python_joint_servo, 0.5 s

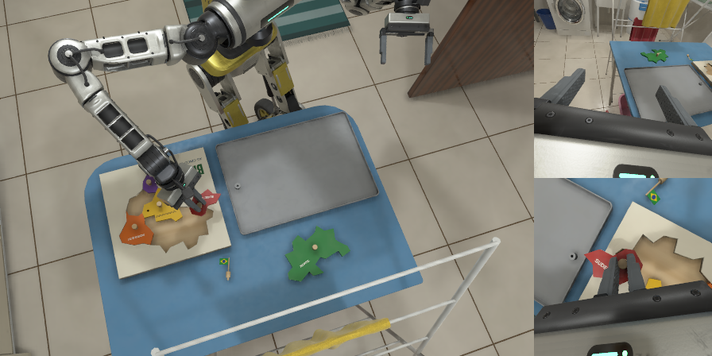R joints 61 118 -83 122 -79 38 -18, 310 -462 98, 48 14 -86, 28 -96 0, 14. L joints 11 36 18 137 -105 79 -12, 414 207 257, 68 -64 -36, -70 -71 -5, 110. Torso joints 356. Base. Camera 652 -581 1219, -23 26 -94, 67 74 4
right.servo_j([1.064, 2.060, -1.452, 2.136, -1.380, 0.656, -0.307])
right.gripper.move(0.014)
left.servo_j([0.191, 0.621, 0.321, 2.392, -1.825, 1.373, -0.216])
left.gripper.move(0.110)
torso.move(0.356)
base.move(0.000, 0.000, 0.000)

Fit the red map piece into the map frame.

right.servo_j([1.286, 2.258, -1.665, 1.877, -1.009, 0.896, -1.035])
right.gripper.move(0.000)
left.servo_j([0.194, 0.623, 0.321, 2.393, -1.826, 1.374, -0.213])
base.move(0.000, 0.000, -0.001)
